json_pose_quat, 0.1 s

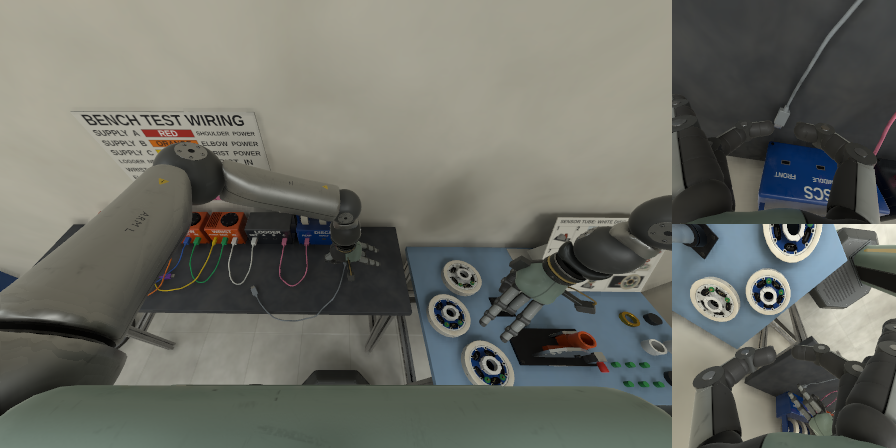R 339 -404 163, 5 17 -98, -81 59 6, 15, tips 0 -17 129, 23 103 129, 0 16 131, -23 99 133. L 503 -34 44, 19 -4 -98, -7 100 -6, 21, tips 0 20 129, 23 -101 130, 0 -18 131, -23 -102 129. Base. Head 0 51. Camera 130 -3 703, 63 0 -78, 0 -100 0
{"right": {"position": [0.339, -0.404, 0.163], "rotation": [0.062, -0.448, 0.889, 0.065], "gripper": 0.015, "thumb": [0.000, -0.017, 0.129], "index": [0.023, 0.103, 0.129], "middle": [0.000, 0.016, 0.131], "ring": [-0.023, 0.099, 0.133]}, "left": {"position": [0.503, -0.034, 0.044], "rotation": [0.094, -0.038, 0.994, -0.025], "gripper": 0.021, "thumb": [0.000, 0.020, 0.129], "index": [0.023, -0.101, 0.130], "middle": [0.000, -0.018, 0.131], "ring": [-0.023, -0.102, 0.129]}, "base": [0.000, 0.000, 0.000], "head": [0.002, 0.890]}

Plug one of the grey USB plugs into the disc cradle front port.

{"right": {"position": [0.339, -0.403, 0.163], "rotation": [0.063, -0.449, 0.889, 0.064], "gripper": 0.016, "thumb": [0.000, -0.018, 0.129], "middle": [0.000, 0.016, 0.130], "ring": [-0.023, 0.103, 0.129]}, "left": {"position": [0.504, -0.034, 0.037], "rotation": [0.093, -0.004, 0.995, -0.028], "gripper": 0.016, "thumb": [0.000, 0.018, 0.129], "index": [0.023, -0.102, 0.129], "middle": [0.000, -0.016, 0.131], "ring": [-0.023, -0.103, 0.129]}, "head": [0.003, 0.888]}
